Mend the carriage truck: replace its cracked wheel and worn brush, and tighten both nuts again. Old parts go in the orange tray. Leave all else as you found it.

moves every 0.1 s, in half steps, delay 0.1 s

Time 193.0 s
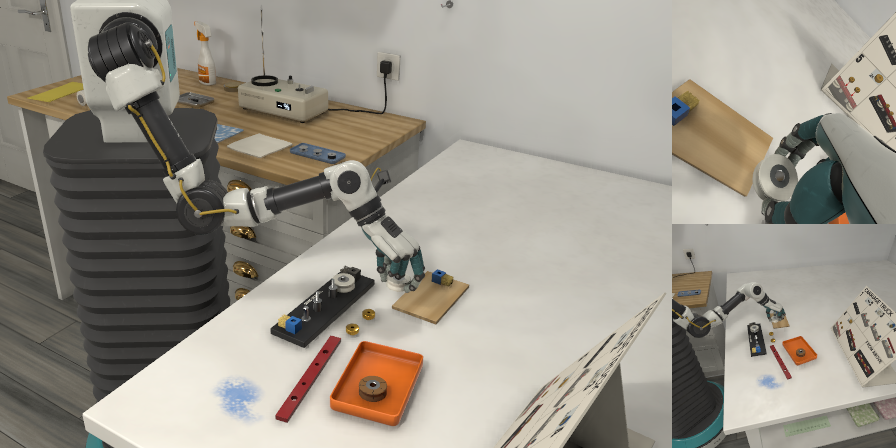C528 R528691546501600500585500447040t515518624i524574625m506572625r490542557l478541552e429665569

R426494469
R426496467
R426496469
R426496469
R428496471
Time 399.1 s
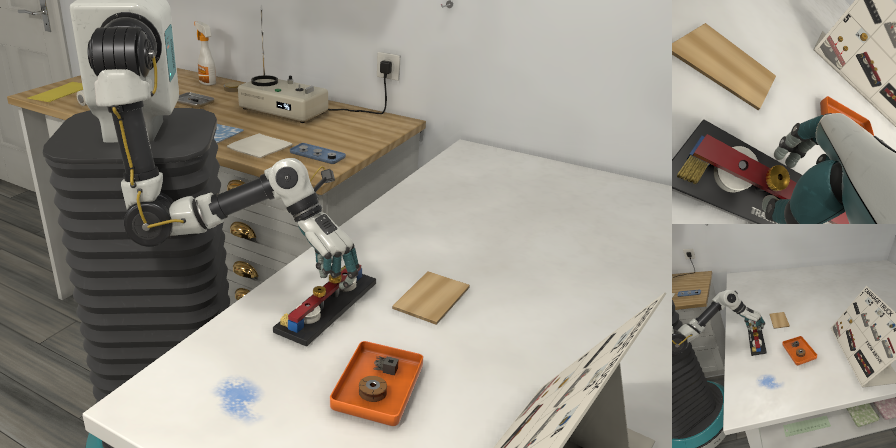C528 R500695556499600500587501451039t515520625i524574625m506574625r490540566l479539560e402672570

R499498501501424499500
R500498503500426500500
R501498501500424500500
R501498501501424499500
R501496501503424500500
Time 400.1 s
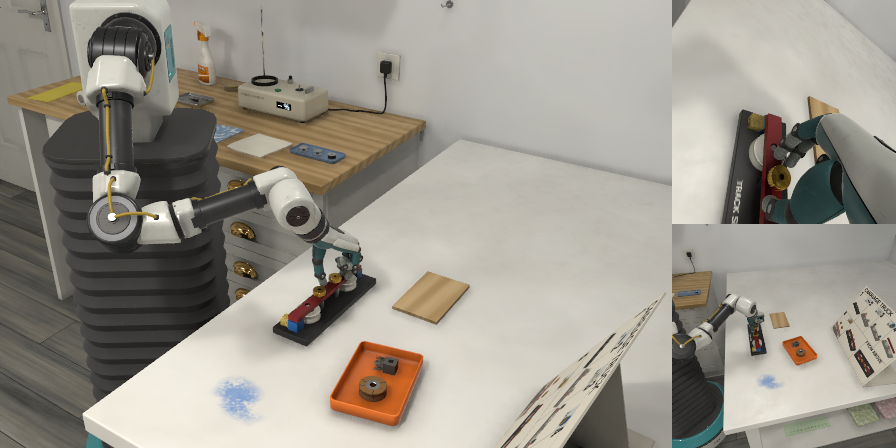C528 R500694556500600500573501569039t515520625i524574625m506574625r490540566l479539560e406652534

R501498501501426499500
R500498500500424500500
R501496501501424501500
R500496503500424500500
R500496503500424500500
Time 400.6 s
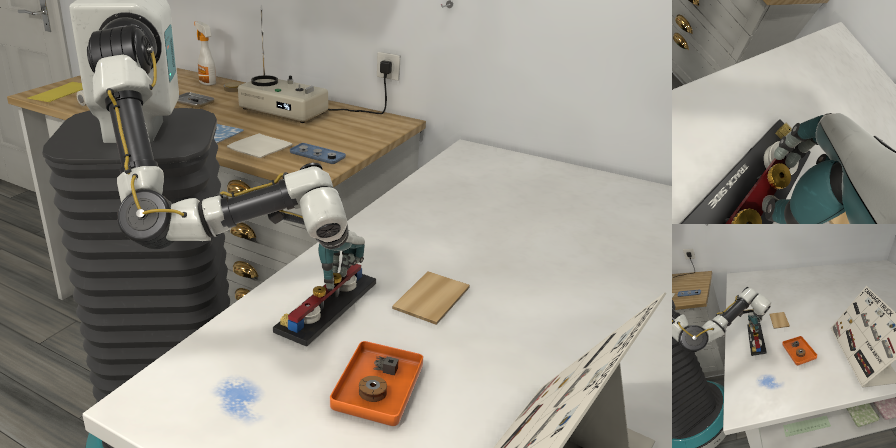C528 R500694556500600500518499598039t515520625i524574625m506574625r490540566l479539560e422653540

R500498503499440501500
R500496503499466501500
hold
hold
hold
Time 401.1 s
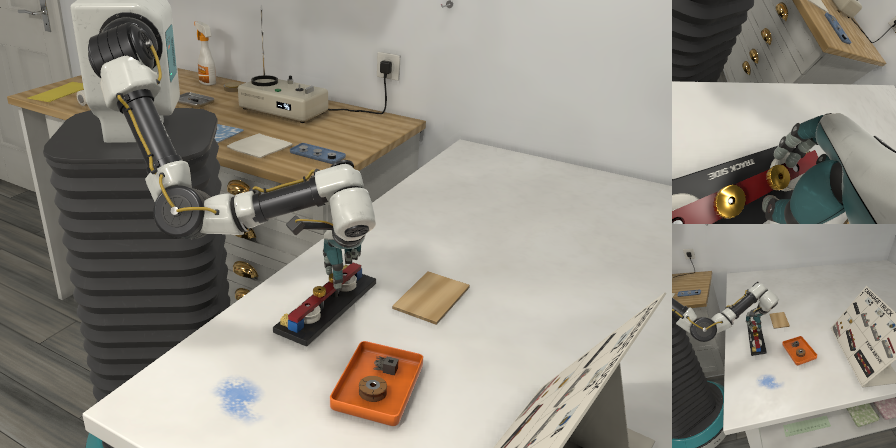C528 R500695556500600500485500599039t515520625i524574625m506574625r490540566l479539560e430653546

Rt500505500i499494500m500495500
hold
Rt500505500i500494500m500495500
Rt500505500i500494500m500495500
Rt500504500i500495500m500495500
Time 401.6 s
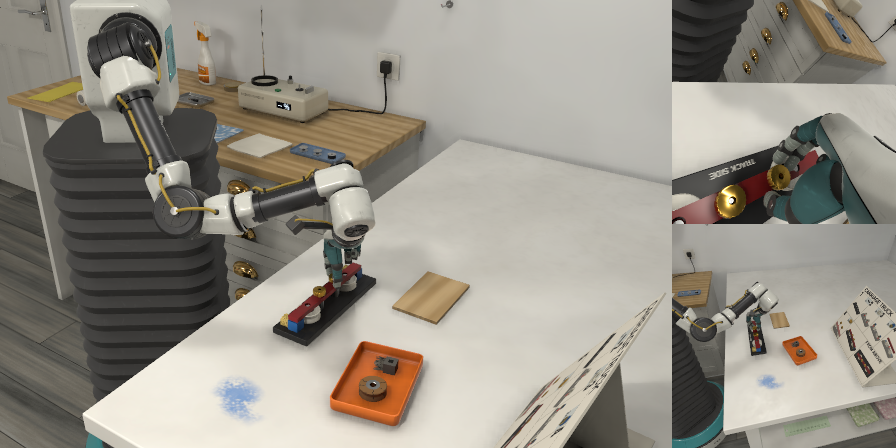C528 R500694556500600500485500599027t515526625i524567626m506568625r490540566l479539560e430653546

Rt500505500i500494500m500495500
Rt500505500i500499500m500495500
Rt500501499i500498499m500499499
Rt501509497i499494498m500496498r500500498l500500499
Rt501517495i498490497m500493497r500500497l500500497
R499496501500506500500t501515495
R499498501500520500500t501514496r500500497l501500497
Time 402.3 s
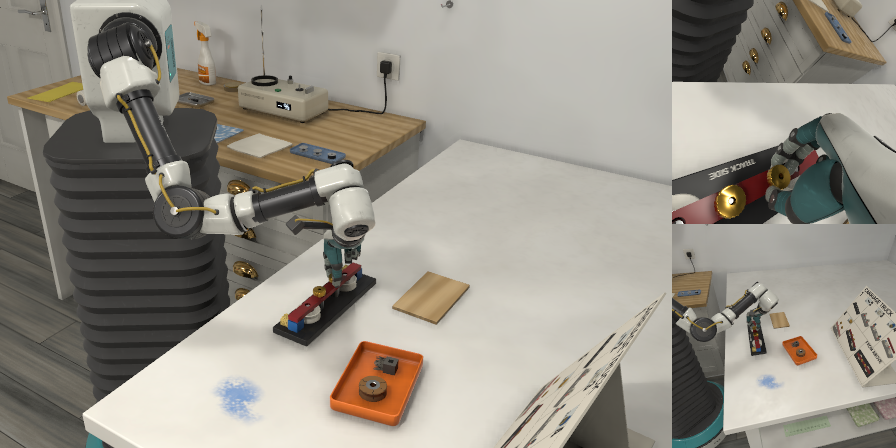C528 R500695556500600500485500599018t515530624i524564626m506563625r490540564l479539558e430653546

R499498501500530500500t501514496m500493497r500500497
R499498501500534500500t501515496r500500497l501501498
R499498501500534500500t502517495i499490497m500492497r500500497l500500498
R499498501500534500500l500500498
R499498501500536500500t503518494i498489496m500491496r500501497l500500498
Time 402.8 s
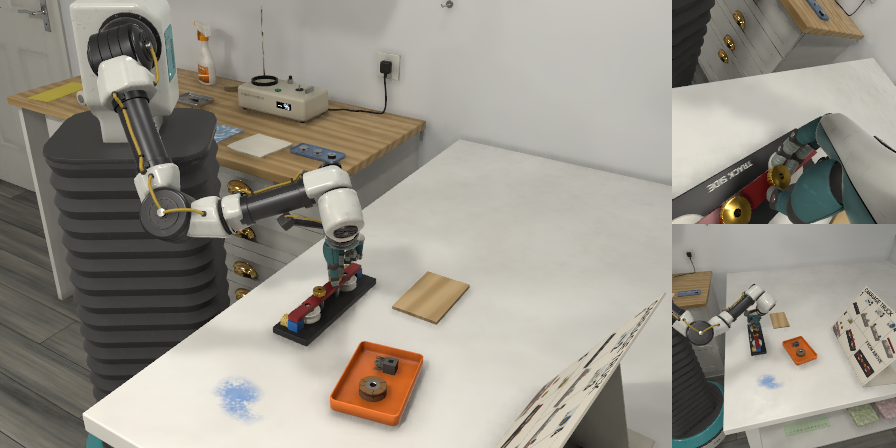C528 R500695556499600500510500600018t514530624i524563625m506563625r490540560l479539554e422653541

R499498501500540500500t503519494l500501498
R499498501499542499500t504520493m499490496r500501498
R499498501499542499500i498489497r500501498l500501499
R500498503500540500500
R500498503500540500500
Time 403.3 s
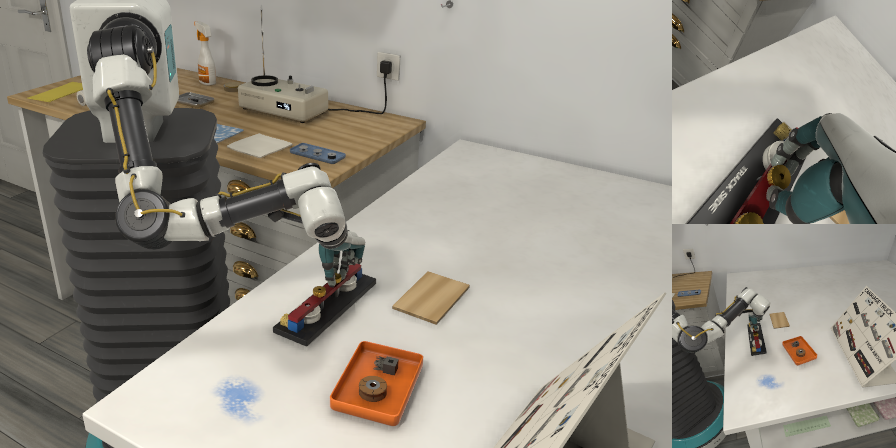C528 R500695556500600500542500591017t515531624i524563625m506563625r490542557l479540552e413652536

R500498503500542500500i498488496r500501499l500501499
R500498503499542499500
R500498503499542499500
R500496503500540500500
R500498503500542500500
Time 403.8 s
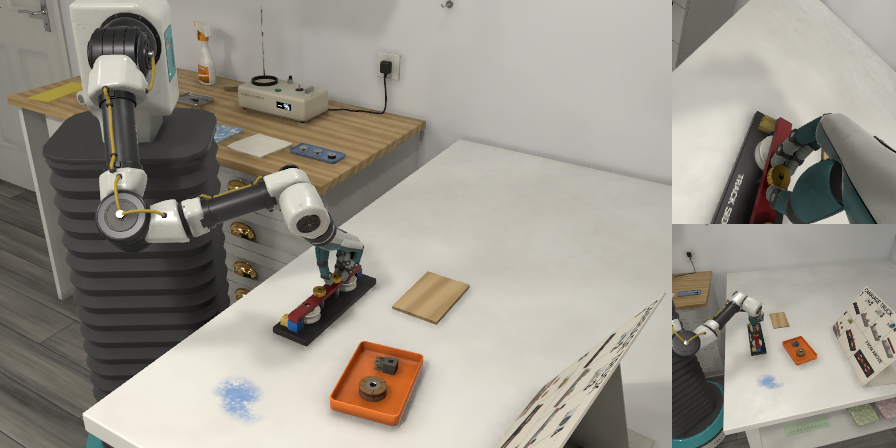C528 R500695556500600500570500571017t515530624i524563625m505562625r490542556l478542551e405652534

R500498503500542500500
R499498501499542499500
R500498500500542500500
R500498500500542500500
R500498500499540501500
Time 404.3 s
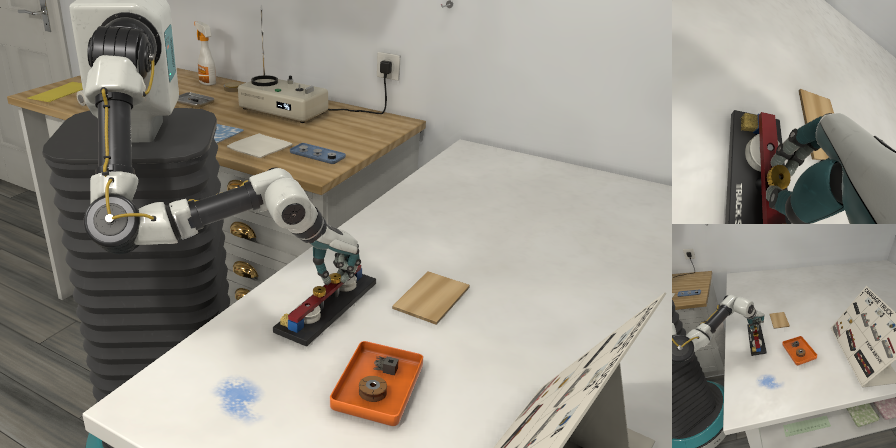C528 R500695556500600501591500543017t515530624i524563625m505562625r490542556l478542551e400656538

R499500501497542500500
R499500501497542500500
R499498501500542500500
R500498500500540500500
R500498500500542500500
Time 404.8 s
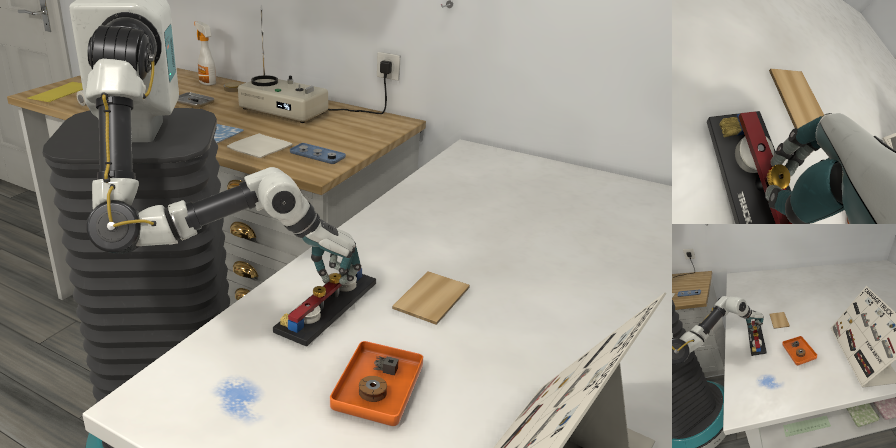C528 R500695556500600501600500509017t516531624i524563625m505562625r490542556l478542550e398663548

R500498500499542501500
R501498501499542501500t501520493m500492497
R501498501499542501500
R501498501499540501500
R501498501499540501500
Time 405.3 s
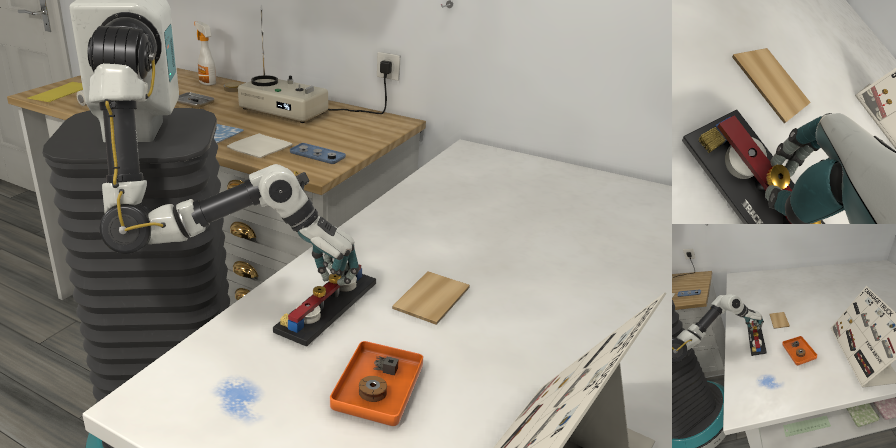C528 R500695556500600501597500474017t516530624i524563625m506562625r490542556l478542550e400670563

R501498501499542499500
R501498501499542499500
R501498501500542500500
R501498499499542501500
R501498499499542501500
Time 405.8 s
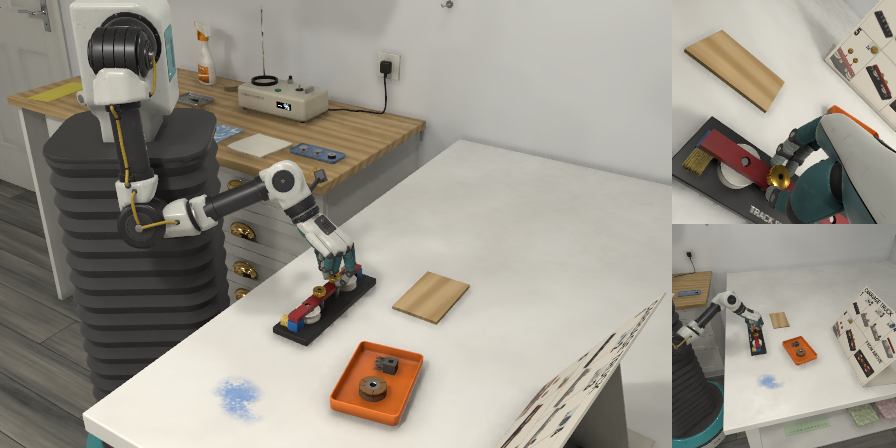C528 R500695556500600501582500443017t515530624i524563625m506562625r490542556l478542550e405673576

R501498499499540501500
R503498500500540500500
R500498500500542500500
R500498500499542501500
R500498500499542501500
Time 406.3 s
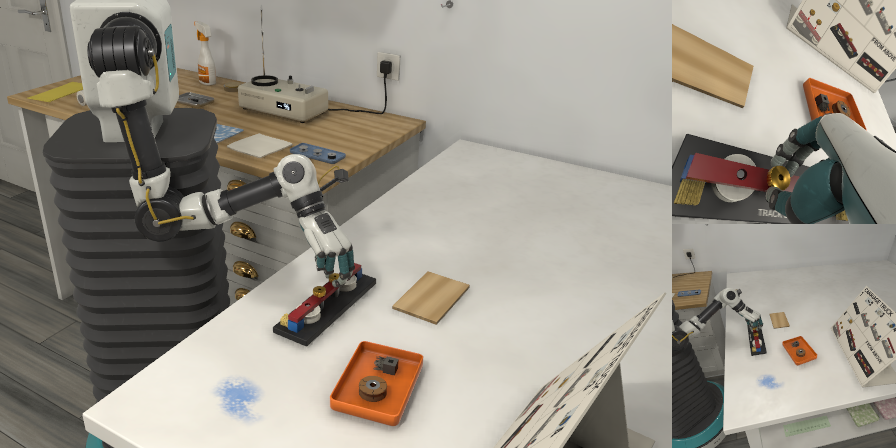C528 R500695556500600501558501418017t515529624i524562625m506561625r490542556l478542550e411673585

R500498500499540501500
R500498500500542500500
R500498500500542500500
R500498500500542500500
R500498500500542500500
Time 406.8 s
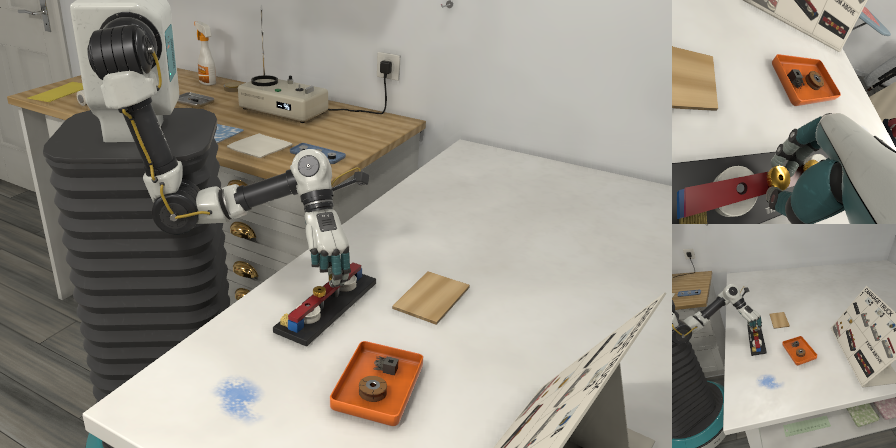C528 R500695556500600501526500404017t515529624i524562625m506561625r490542556l478542550e419671590

R500498500499542501500
R499498499499532501500
R500498500500518500500
hold
hold
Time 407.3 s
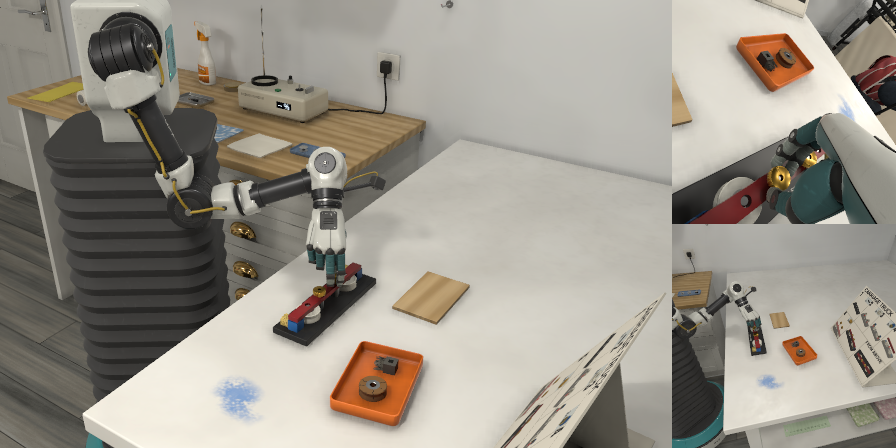C528 R500695556500600500501500400017t514529624i524562625m506561625r490542556l478542550e424670591

hold
Rt502511497i499495498m500497498
Rt500501500i500499500m500499500
Rt500498500i500502500m500502500
Rt500496500i500504500m500504500
R499498501t501492500i500511500m500511500r500499502l500499501
Rt501491500r500497503l501498505
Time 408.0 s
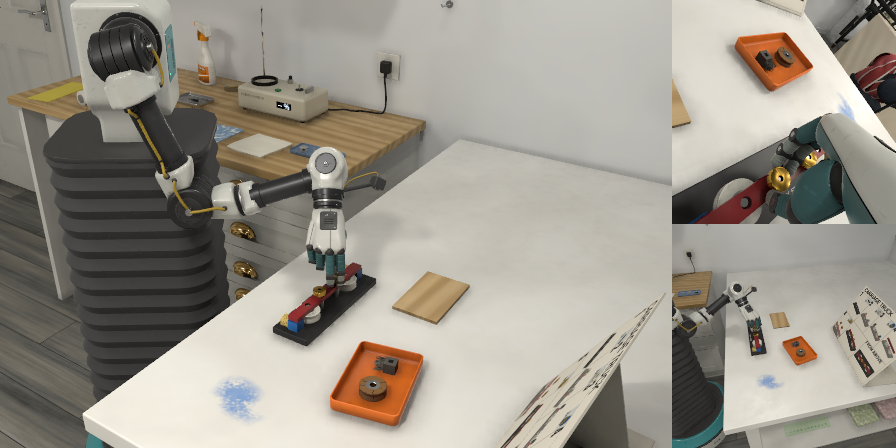C528 R500695556500600500501500400025t514525624i524565625m505565625r490542556l478542551e424670591

Rt501495500r500499506l500499504
Rt501499500m501502500r500499504l501498504
Rl500499504
R499494501t500501500r500500502l501500504
R499494501500484500500r500500502
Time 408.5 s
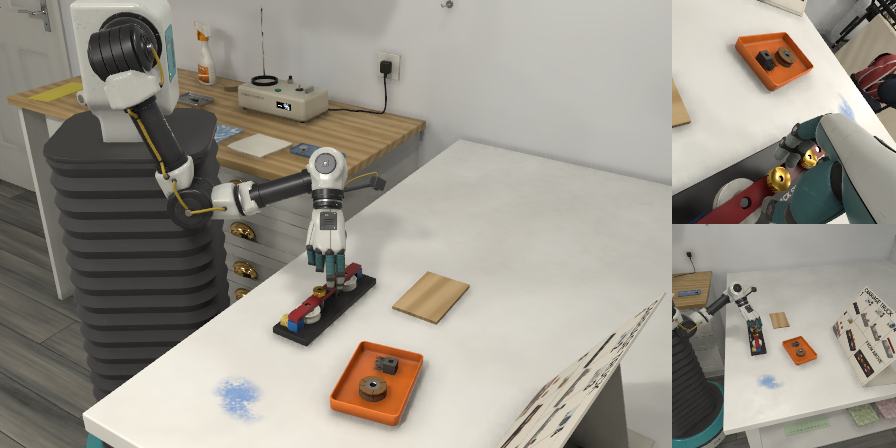C528 R500695556500600500501500400039t515519624i524573625m506573625r490540562l479539557e424670591

R499494501500458500500r500500502
R497498503500436500500r500500502l500500501
R497498503500426500500r500500502
R499496501500424500500
R499496501499426499500
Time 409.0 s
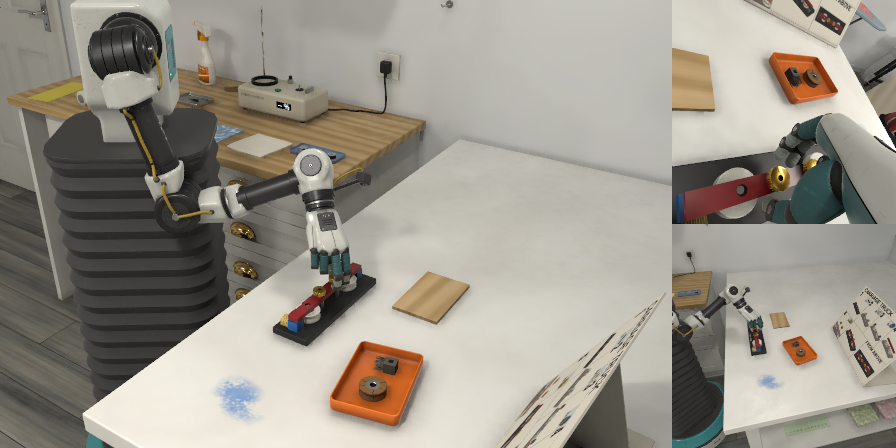C528 R500695556499600500542501409039t515520624i524573625m506573625r490540565l479539560e413672586

R499498501499424499500
R500500503501424499500
R500498503501426499500
R499496501501426499500
R499496501500426500500
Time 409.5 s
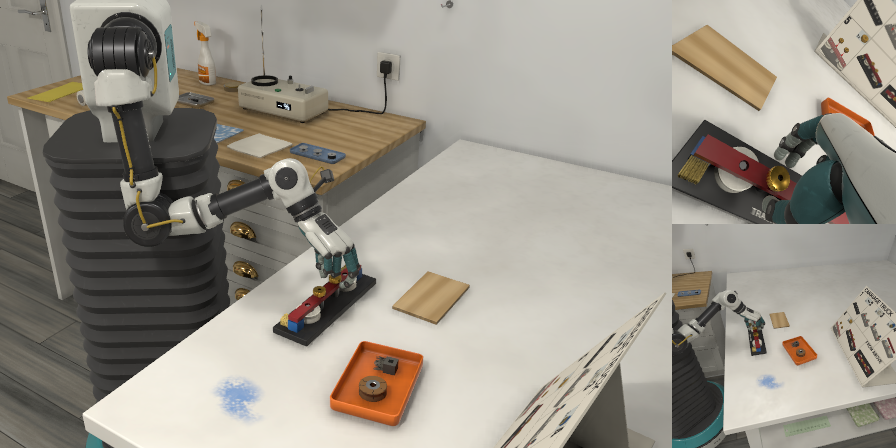C528 R500695556500600500587500451039t515520624i524573625m506573625r490540566l479539560e402672570

R500496500500424500500
R501498501501424501500
R501498501503424500500
R500498503503424500500
R499498501501426499500
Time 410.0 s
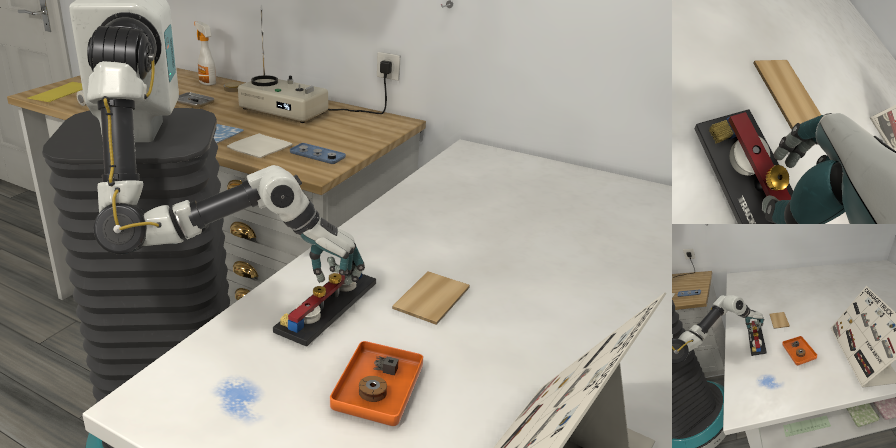C528 R500695556500600500599500513039t515520624i524573625m506573625r490540566l479539560e398661545

R500498500500426500500
R500496500500426500500
R503496500501426501500
R501496501501424501500
R501496501501426501500
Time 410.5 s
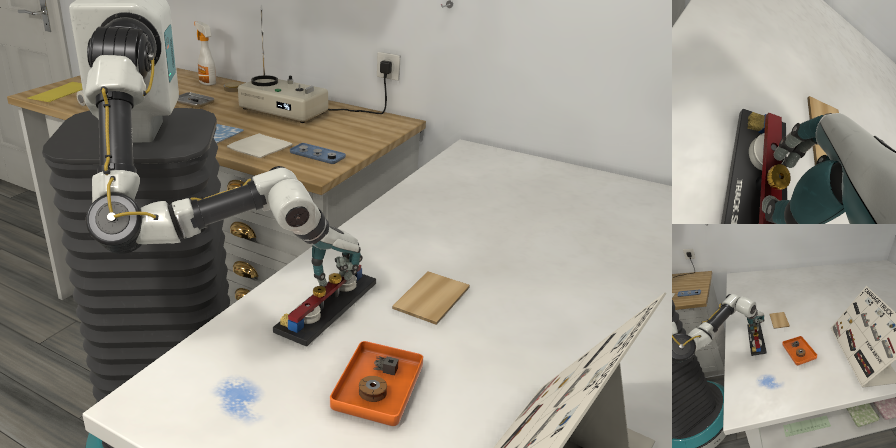C528 R500695556500600500573500568039t515520624i524573625m506573625r490540566l479539560e406652534

R500496500500424500500
R501498501500424500500
R500498503500424500500
R500496503501426501500
R499496501501424501500
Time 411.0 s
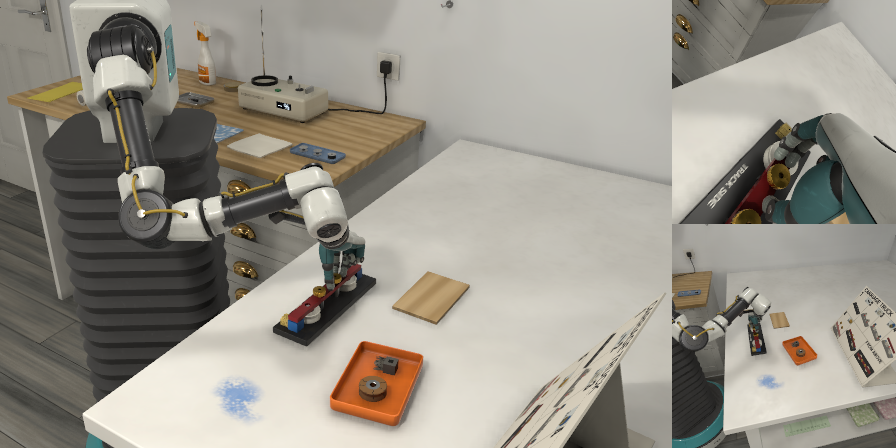C528 R500695556500600500519500598039t515520624i524573625m506573625r490540566l479539560e422653540

R499496501500438500500
R500496503499466501500
R499496501
hold
hold
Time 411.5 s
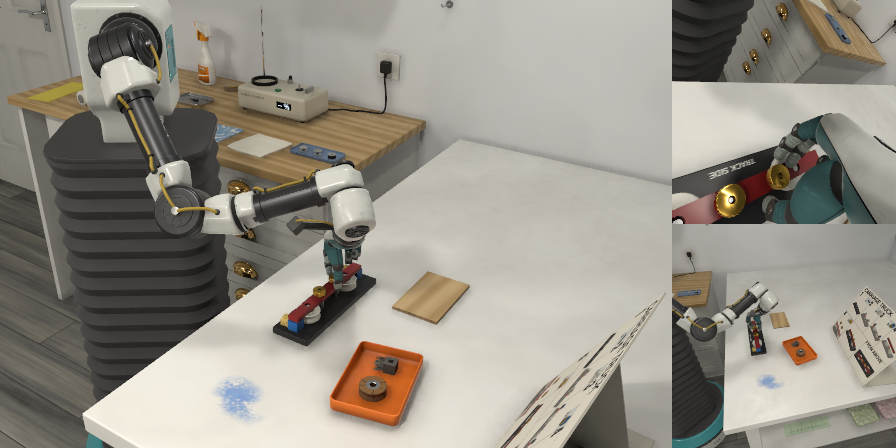C528 R500695556499600500485500599039t515520624i524573625m506573625r490540566l479539560e431653546

hold
Rt500505500i500495500m500496500
hold
Ri500495500m500496500
Rt500504500i500495500m500496500
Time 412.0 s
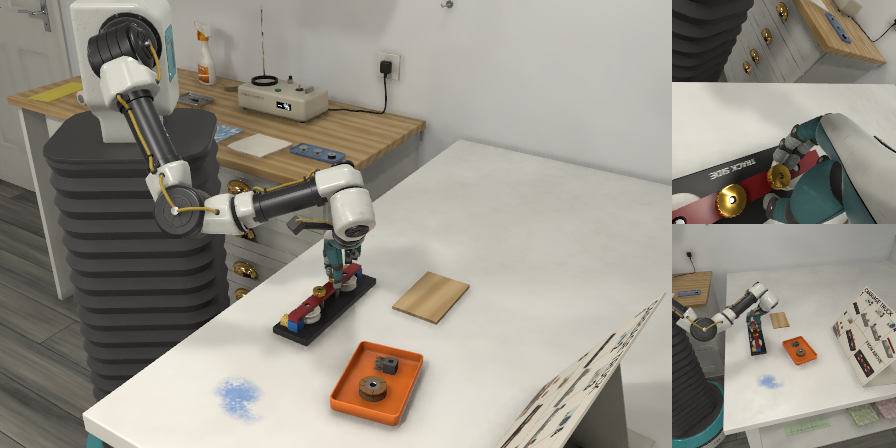C528 R500695556499600500485500599031t515524624i524569625m506570625r490540566l479539560e431653546

Rt500504500i500495500m500496500
Rt500504500i500495500m500496500
Rt500504500i499500500m500496500
Rt500504500m500496500
R499498501500502500500t500501500i500498500m499500500
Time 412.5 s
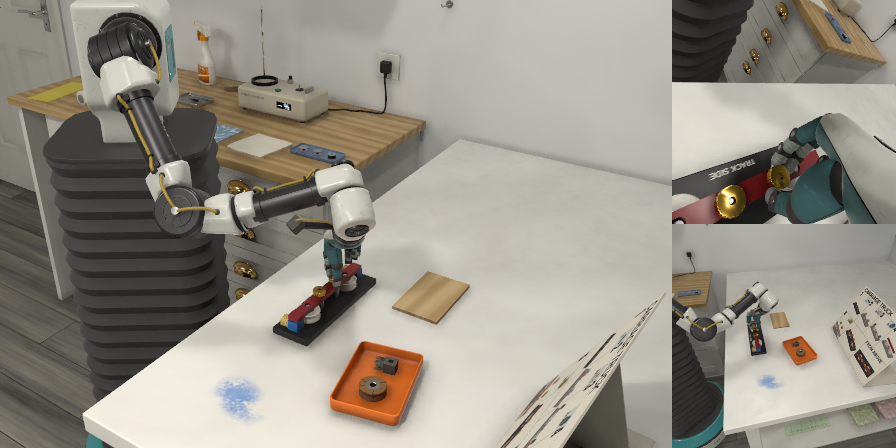C528 R500695556499600500485500599021t515529625i523566626m506565625r490540566l479539560e431653546

R499498501500512500500t501508498i500493499m500497499r500500499l500500499
R499498501499524499500t501515495i499489497m500493497r500500497l500500497
R499498501499534499500t501517495m500492497
R497498503501536499500t501512496i498492497m500494497r500500497l501500497
R497498503501536499500r500500497
